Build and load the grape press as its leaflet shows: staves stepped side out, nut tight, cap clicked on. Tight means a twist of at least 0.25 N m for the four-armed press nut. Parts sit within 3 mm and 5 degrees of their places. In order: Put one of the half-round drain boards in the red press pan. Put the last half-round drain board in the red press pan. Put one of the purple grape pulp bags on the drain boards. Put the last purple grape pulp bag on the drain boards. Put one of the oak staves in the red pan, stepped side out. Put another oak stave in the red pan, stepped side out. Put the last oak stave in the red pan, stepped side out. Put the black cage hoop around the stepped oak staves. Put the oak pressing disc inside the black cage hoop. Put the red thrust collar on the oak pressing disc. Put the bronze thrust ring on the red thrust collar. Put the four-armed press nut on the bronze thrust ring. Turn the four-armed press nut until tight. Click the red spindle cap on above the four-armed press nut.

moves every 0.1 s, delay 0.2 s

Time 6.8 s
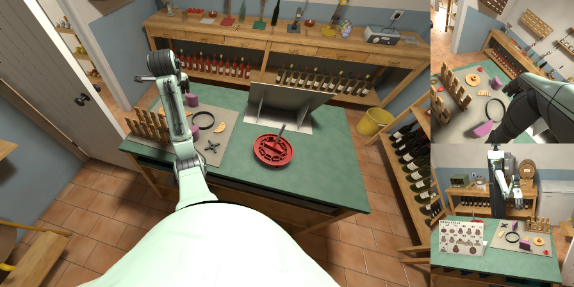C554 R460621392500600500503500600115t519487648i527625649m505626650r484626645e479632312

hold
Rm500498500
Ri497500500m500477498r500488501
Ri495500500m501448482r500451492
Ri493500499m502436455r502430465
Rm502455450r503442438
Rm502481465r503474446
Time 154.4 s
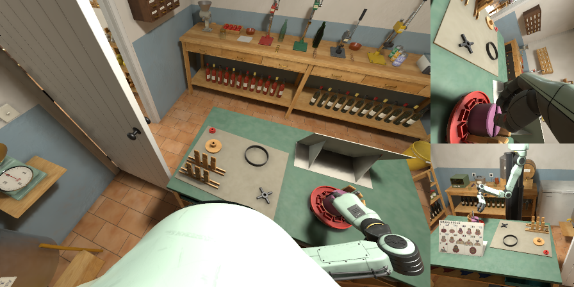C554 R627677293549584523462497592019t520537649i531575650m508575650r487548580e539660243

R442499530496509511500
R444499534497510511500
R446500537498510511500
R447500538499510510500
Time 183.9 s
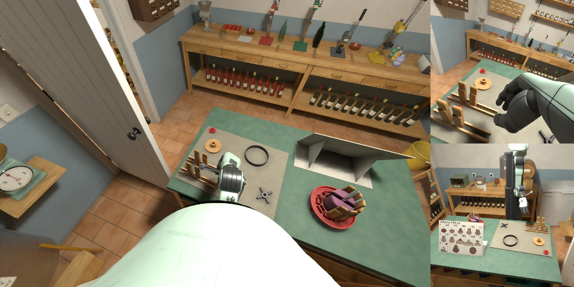C554 R504676338471594515546500589018t519537649i531575650m508575650r487549580e500667227

R456505513500497501500
R467507510
R482511506
R493510502501499501500
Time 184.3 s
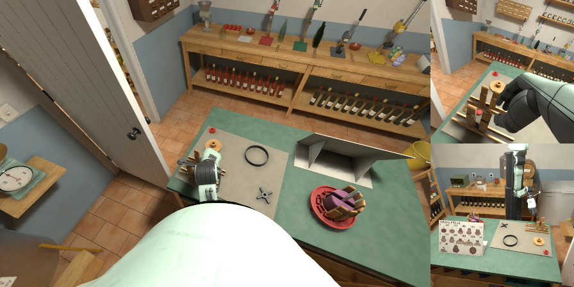C554 R484678344470594514543500590018t519537649i531575650m508575650r487549580e502667233

hold
hold
hold
hold
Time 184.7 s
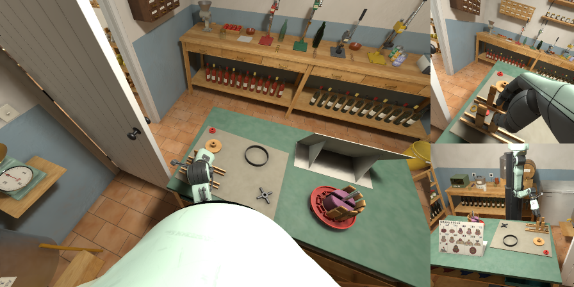C554 R479681346469594514542500591018t519537649i531575650m508575650r487549580e503667233

hold
hold
hold
R501508501499501501500t500498500i500503500m501503500
R501517502499502501500
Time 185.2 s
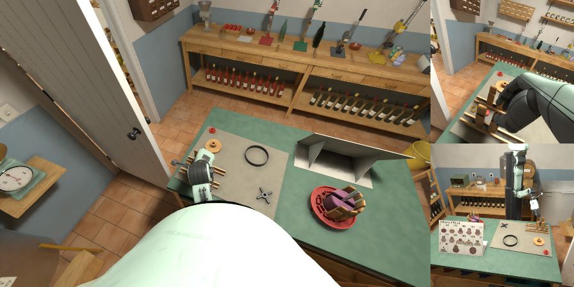C554 R479681346469594515542500591018t519537649i531575650m508575650r487549580e503667232

R500519502t500498500
R500517500
R500510500
hold
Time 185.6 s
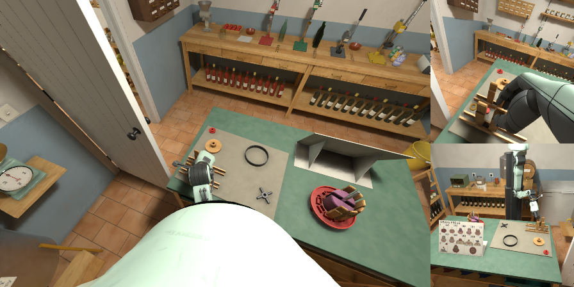C554 R479687346468594514543501590023t519536649i531577650m509577650r487549580e503667231

R500500500
hold
Rt500502500i500497500m500498500
Rt500505500i500494500m500495500
Rt500505500i500494500
Rt500505500i500493500m500495500
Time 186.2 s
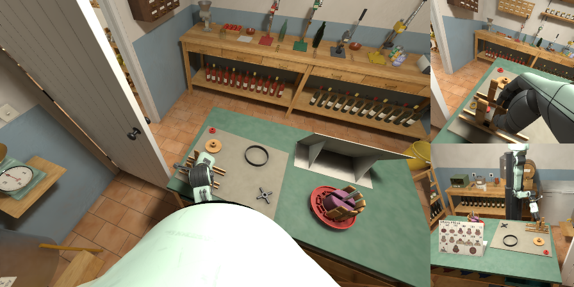C554 R479689346469594514543501590023t519535649i531577650m509577650r487549580e503667230

Rt500504500i500493500m500495500
Rt500504500i500493499m500495500
Rt500504500i499493499m500495500
Rt500499500i499498500m500494500
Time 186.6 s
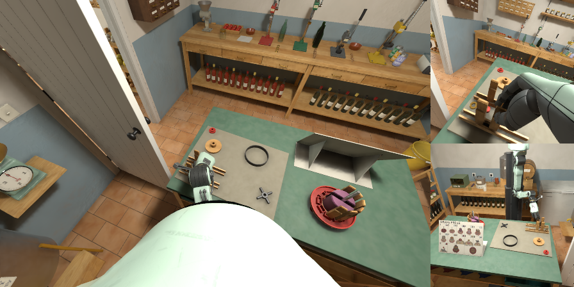C554 R479689346469594514543501590009t519542649i531568651m509571650r487549580e503667230

Rt501509497i498495498m499496498r500500499
Rt502520493i498491496m499494496r500500496
Rt503528489i498488495m499491494
Rr500500496
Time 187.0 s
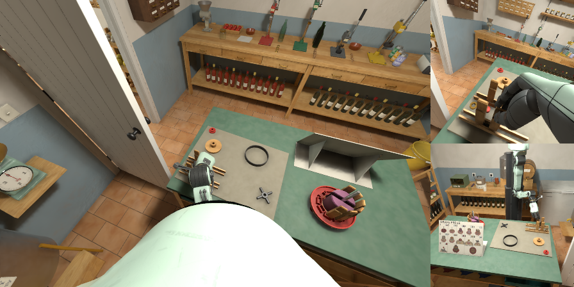C554 R479689347469594514543501590006t519541649i531565651m509566650r487549580e503667230

Ri497487495m499489495r500500497
Rt503525491r500500497
Rr500500497
R500498500r500501497
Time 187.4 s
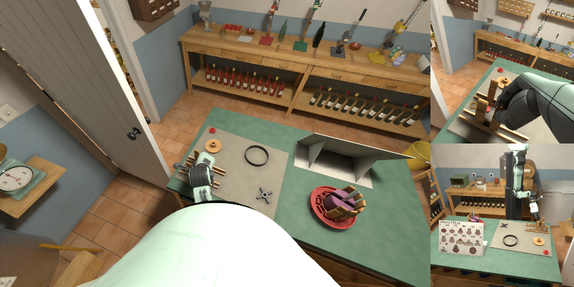C554 R479690346469594514543501590003t519544648i532565650m509567650r487549575e503667230

R500491500
R500483500r500501497
R500480500
R500482500
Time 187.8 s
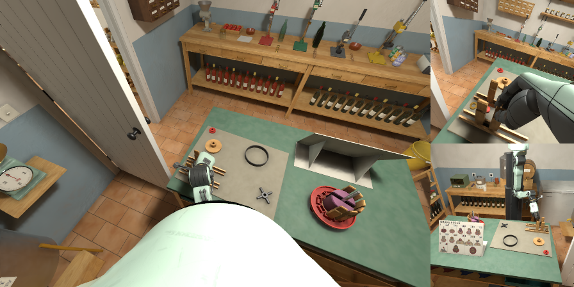C554 R479688346469594514543501590003t519544648i531565650m509567650r487550571e503667230

R500490500r500501498
R500497500
hold
hold
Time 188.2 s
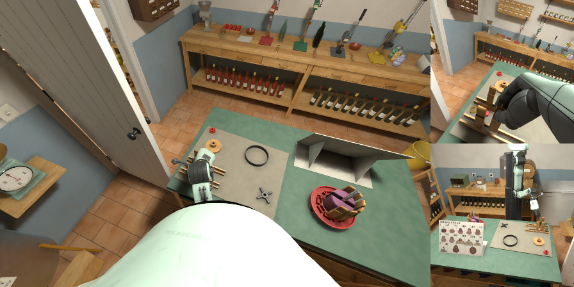C554 R479681346469594514543501590003t519544648i531565650m509567650r487550568e502667233

R508497499500504500500
R518494498500509500500
R530490496500516499500
R540487495500522499500
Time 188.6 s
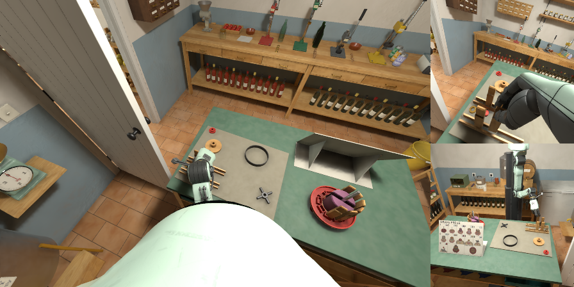C554 R480680346469594515545501589003t519544648i531565650m509567650r487551567e503667233

R548485494500526499500
R552485493499528499500
R554487493499529499500
R554489494499529499500
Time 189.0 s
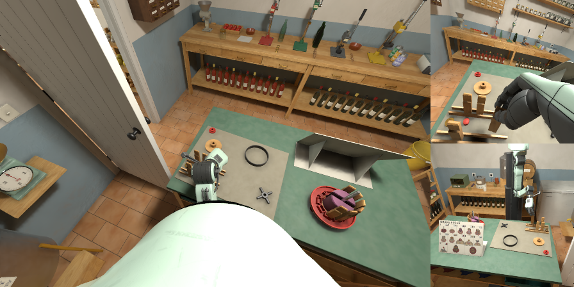C554 R497675345475594524570500571003t519544648i531565650m509567650r487551567e502667233

R555492493498530499500
R556495492498530499500
R557498492498529499500
R559500492498529499500
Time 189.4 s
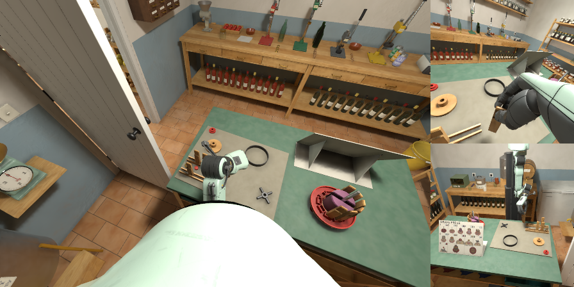C554 R522670342487594531594501534003t519544648i531565650m509567650r487551567e501667240

R561501492499529500500
R563503493499529500500
R564504494499527500500
R565505495500525499500
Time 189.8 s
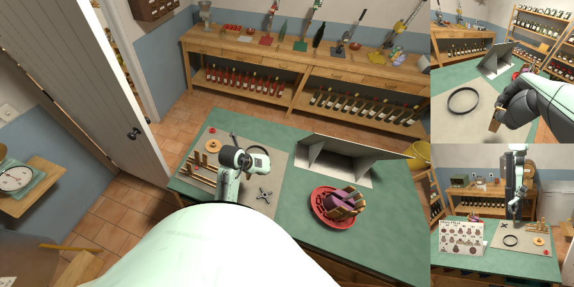C554 R548670338500595532600503492003t519544648i531565650m509567650r487551567e504667250

R565505496501523499500
R565505496502522499500
R565505496502521498500
R565505497502521498500
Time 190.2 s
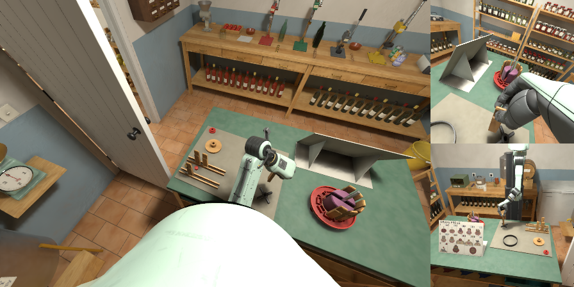C554 R576672336511595530589504455003t519544648i531565650m509567650r487551567e512664262

R564504496502523498500
R563502494501525498500
R558500493500526498500
R551499492500527498500
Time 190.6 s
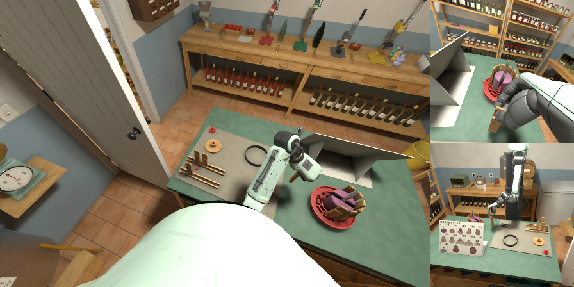C554 R605674334521594528570505429003t519544648i531565650m509567650r487551567e525658273

R543498491499526498500
R536497491499524499500
R531497491499522500500
R526497492499520500500
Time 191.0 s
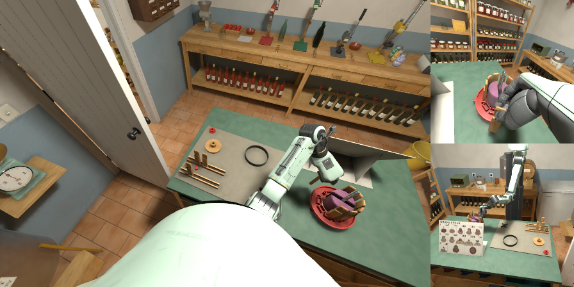C554 R628675330532593517537504407003t519544648i531565650m509567650r487551567e541647285

R524498492499519500500
R521498492499518501500
R518499492499516501500
R514501493499514501500
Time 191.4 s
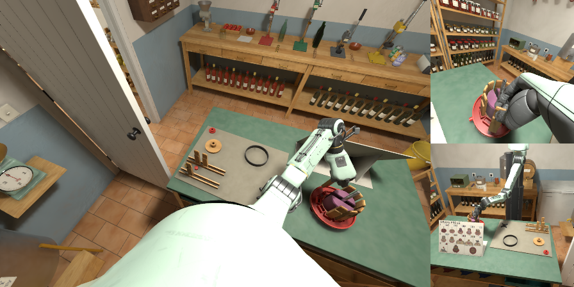C554 R641674326536593504506502400003t519544648i531565650m509567650r487551567e555633293

R509505494499509501500
R504508497500504500500
R501507499
hold
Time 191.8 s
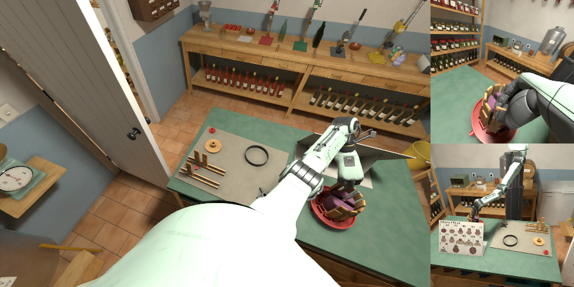C554 R647675322534594495485500401003t519544648i531565650m509567650r487551567e565619298

hold
hold
hold
hold
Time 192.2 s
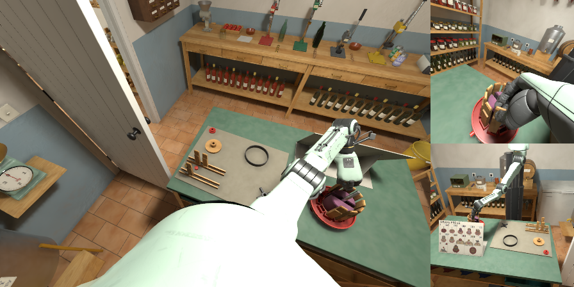C554 R648677322535594495484501401003t519544648i531565650m509567650r487551567e566618298

hold
R500500499500501500500
R499500499m498488494r500501500
R499500499499502501500
R499502498
R500503499500501500500
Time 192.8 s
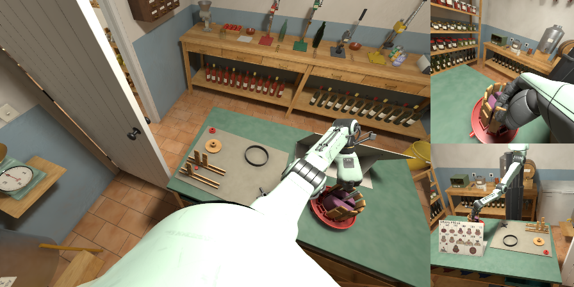C554 R648677322535594495483501401003t519544648i531565650m508567650r487551567e566618298

R500505499
R500504500
R499505500
R499505500
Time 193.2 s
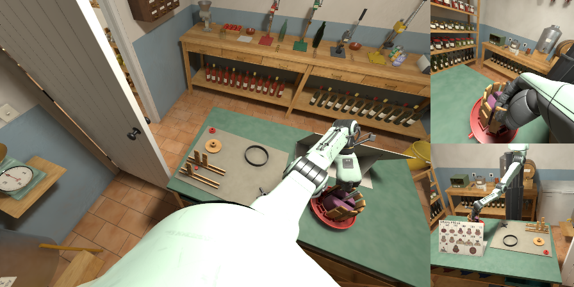C554 R648678321534594494481500402003t519544648i531565650m507567650r487552567e567616299

R500505500
R500505500
R500505500
R500505500
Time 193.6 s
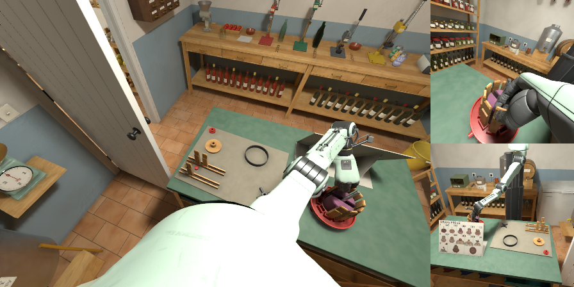C554 R648681321534594494481500402003t519544648i531565650m507567650r487552567e567615299

R500505500
R499505500
R500505500
R500504500
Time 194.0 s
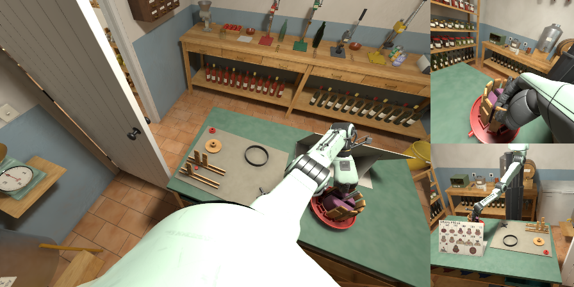C554 R648683321534594494481500402003t519544648i531565650m507567650r487552567e567614299

hold
hold
Rt502512496i498493497m500494497
Rt499500500i500499500m500499500
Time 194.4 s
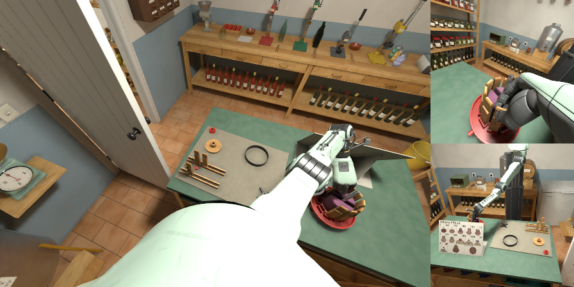C554 R648684321534594494481500402003t519544648i531565650m507567650r487552567e568613300

Rt500499500i500501500m500501500
hold
Rt500500499i500501500m500501500
Ri500501500m500501500
Rt500496500i500506500m500505500r500500501
Rt501494500i500509499m500507499r500498505
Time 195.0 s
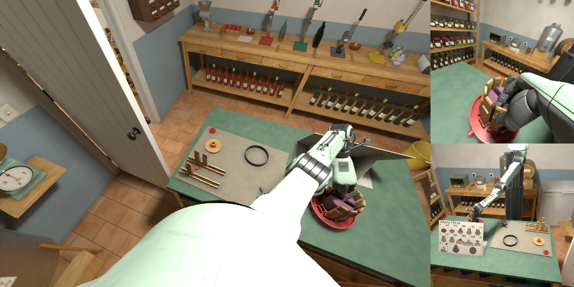C554 R648685321534594494481500402008t519541648i531567651m507569650r487552567e568613300

Ri500507500m500505500r500499506
Rt501499500m501502500r500499506
R500495500r500499506
R500487500i499499500r500498505
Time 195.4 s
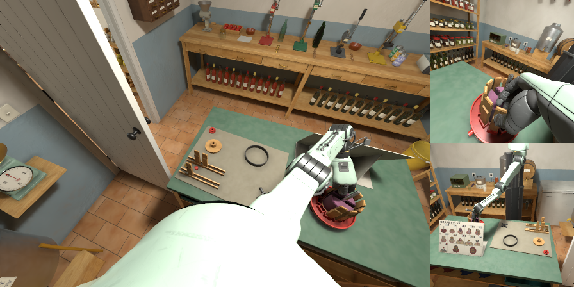C554 R648685321534594494481500402020t519536648i531575650m507575650r487550572e568613300

R498483501500498500500t500501500r500498504
R494484503500495500500
R489488505500492500500r500500502
R485494507500488499500
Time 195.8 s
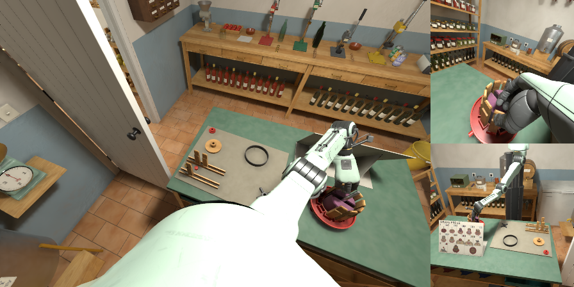C554 R647679322534594495484500401019t520537648i530575650m508575650r487548579e566617298

R483497508500486499500
R481497508500485499500
R478497510500482500500
R475498511500480500500
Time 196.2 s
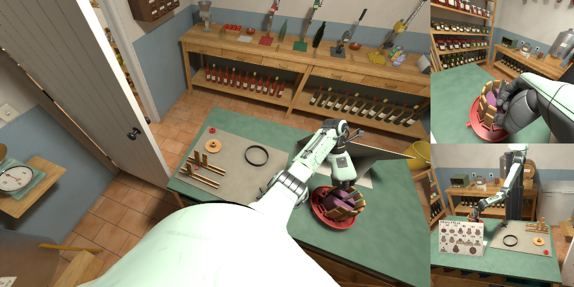C554 R641676325535594502502501400019t520537648i530574650m508575650r487548580e557630294

R471498512500479499500
R466499513500476500500
R461499514500474500500
R455498515500473500500
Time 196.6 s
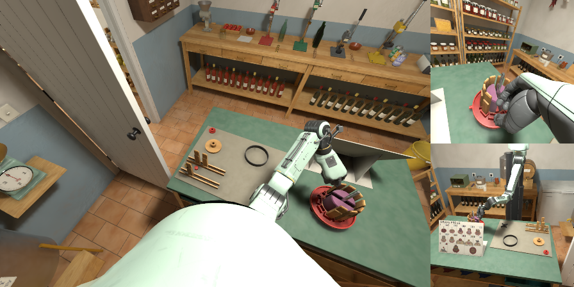C554 R629675330533594513533501405019t520537648i530574650m508575650r487548580e544643288

R449498515500473501500
R443499514499473501500
R441499513498473501500
R439499513498475502500
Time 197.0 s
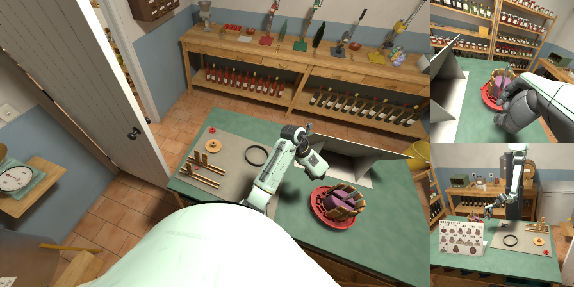C554 R608674337525594524568501426019t520537648i530574650m508575650r487548580e529655279

R439500513498476502500
R439501512498475501500
R439501513498474501500
R441502514499473502500
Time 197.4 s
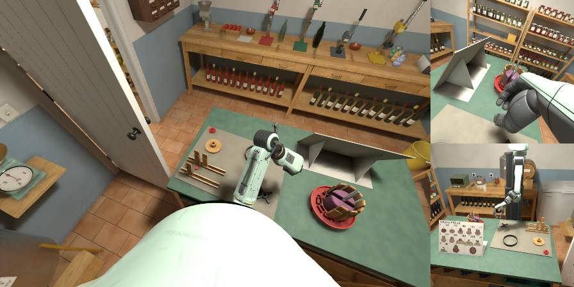C554 R581673343514595528590500457019t520537648i530574650m508575650r487548580e515662268

R443503515499472502500
R445504515499471501500
R447504515500471501500
R449503515500472501500
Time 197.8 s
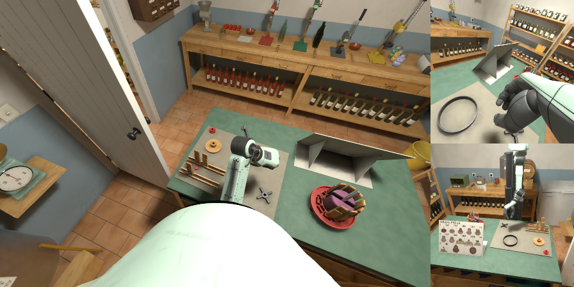C554 R555674349501596529600500497019t520537648i530574650m508575650r487548580e507665259

R448503515500472501500
R447503516500471501500
R446502516500471501500
R445502516500472501500
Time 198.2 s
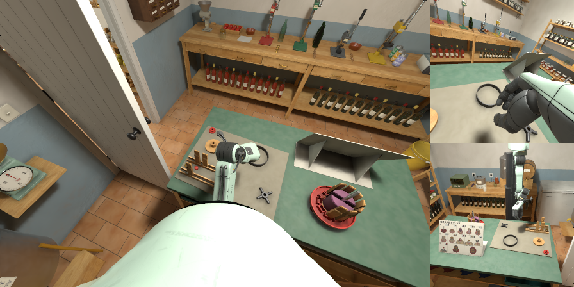C554 R531675355490596525592500539019t520537648i530574650m508575650r487548580e503666252

R443503516500472501500
R443503516500471500500
R447504514500474500500
R454505512500478501500
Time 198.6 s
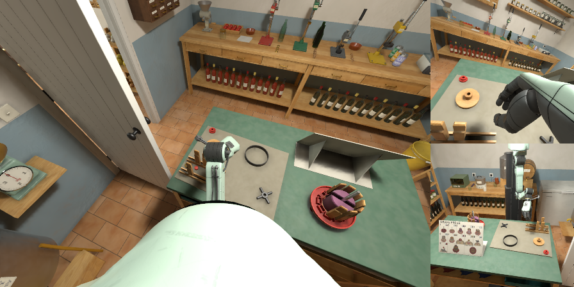C554 R507676361481596518568500574019t520537648i530574650m508575650r487548580e501666251

R466507510500484501500
R482511506500491501500
R493511502500496501500
R498506500
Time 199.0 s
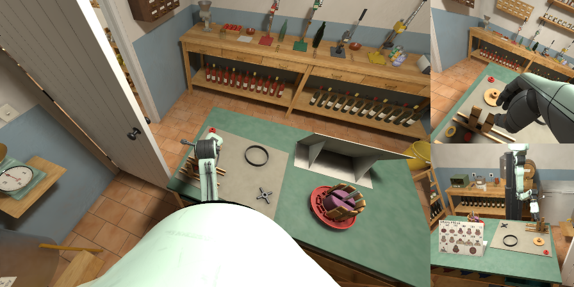C554 R489679365478597511544499590019t520537648i530574650m508575650r487548580e500666255

hold
hold
hold
hold
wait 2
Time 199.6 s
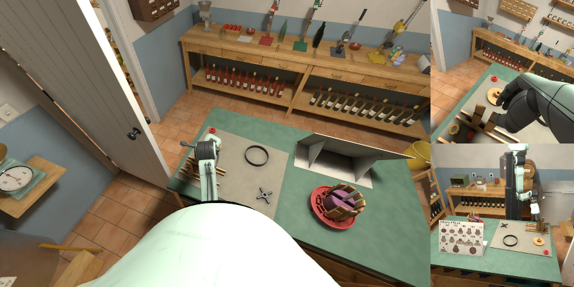C554 R488681366477597511542500591019t520537648i530574650m508575650r487548580e500666254

R500505501t500498500i500503499m500502500
R499511501
R499515500500501500500i500502500
R500515500
R500513500
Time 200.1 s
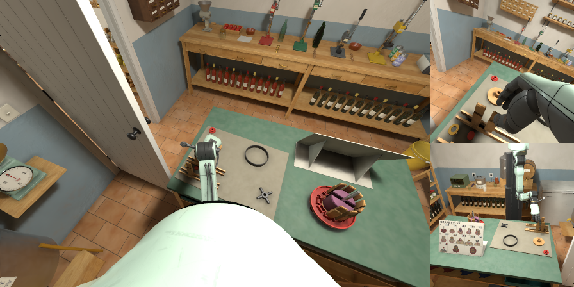C554 R488683366477597511542500591022t519536648i530576649m508577650r487548580e500666253

R500511500
R500506500
R500502500
hold
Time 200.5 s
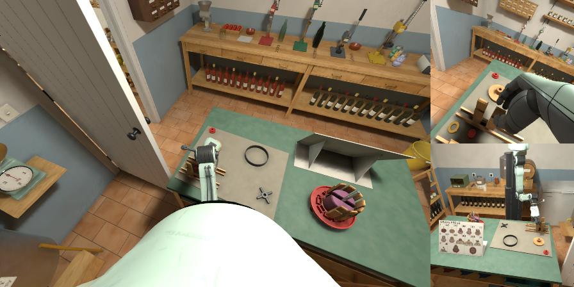C554 R488689366477597511543500590023t519536648i530577650m508577650r487548580e500666251

hold
Rt500501500i500498500m500498500
Rt500504500i500495500m500495500
Ri500495500m500495500
Rt500504500i500494500m500495500
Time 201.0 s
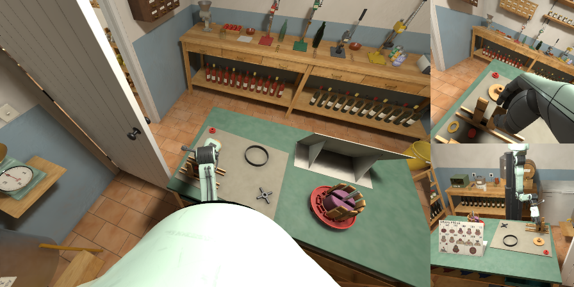C554 R488690366477597511543500590021t519536648i530576650m508576650r487548580e500666250

Rt500504500i500494500m500495500
Ri500494500m500495500
Rt500504500i500494500m500495500
Rt500499500m500494500
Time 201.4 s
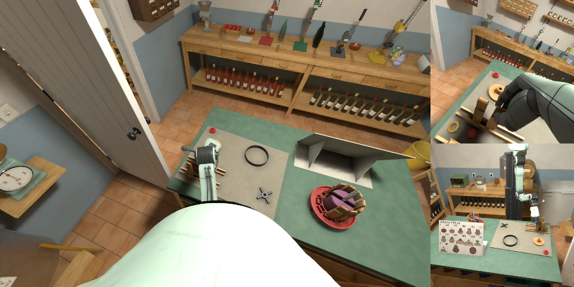C554 R488690366477597511543500590009t520541648i530568650m508569650r487548580e500666250

Rt500505499i500497499m500498499r500500499
Rt501515495i499494497m499495496r500500497
Rt503526491i498491496m499492495r500500496
Rt503525490i497489495m499489494r500500496
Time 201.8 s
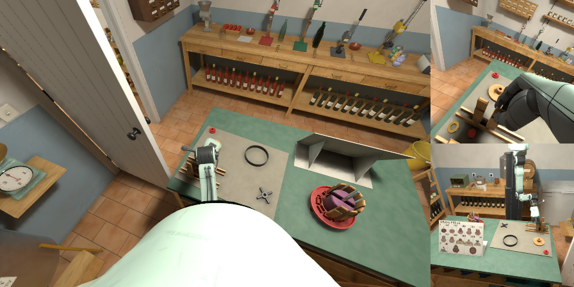C554 R488689366477597511543500590006t519541649i531565650m509566650r487548579e500666250

Rt503525491i497487495r500500496
Rt503524491m499488495r500500497
Rr500500497
Rr500501497
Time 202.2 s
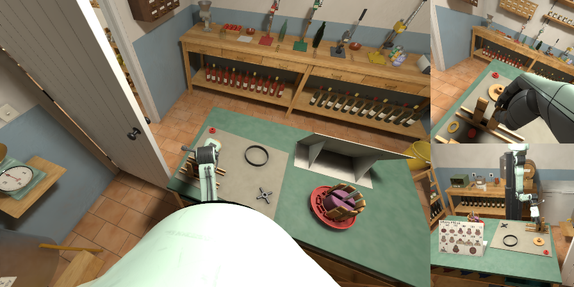C554 R488690366477597511543500590004t519543648i531565650m509566649r487549574e500666250

hold
R500498500m498488494r500501497
R500491500
R500483500r500501498
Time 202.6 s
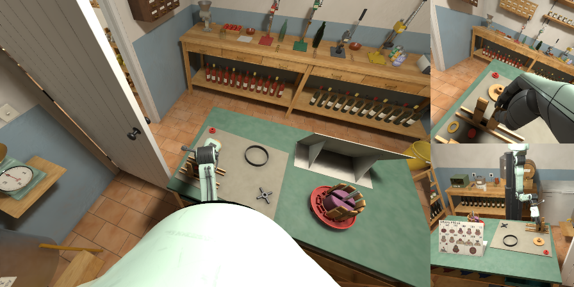C554 R488690366477597511543500590003t519543648i531565650m509566650r487550571e500666250

R500481500
R500483500r500502499
R500489500
hold
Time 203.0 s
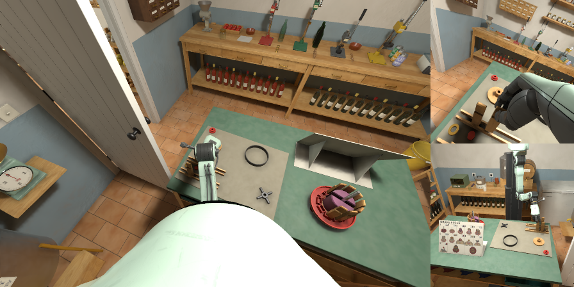C554 R488683366477597511543500590003t519543648i531565650m508566650r487551568e500666253

hold
R508497496500502501500
R519493492500504501500
R532488486500506500500
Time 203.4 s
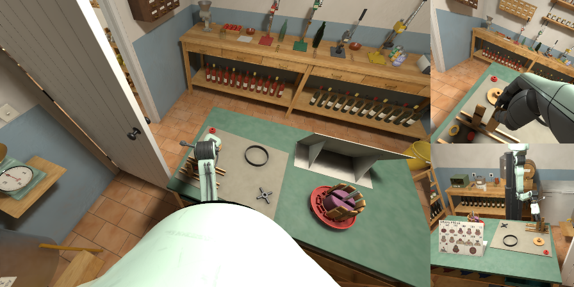C554 R488681366477597511543500590003t519543648i531565650m508566650r487552568e500666254

R543485481500508499500
R552485477500510499500
R557486475500512500500
R559489474500512500500
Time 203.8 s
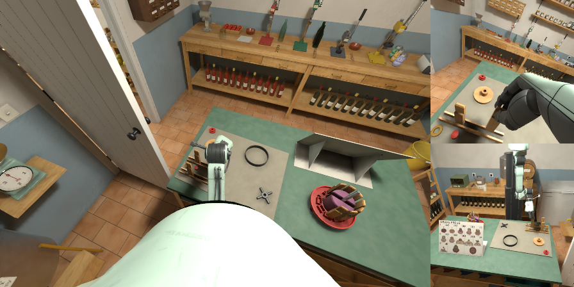C554 R504675359478596514552499585003t519543648i531565650m508566650r487552568e502666250

R560493473499511499500
R561498473499511499500
R561501473500512499500
R560503473500512499500
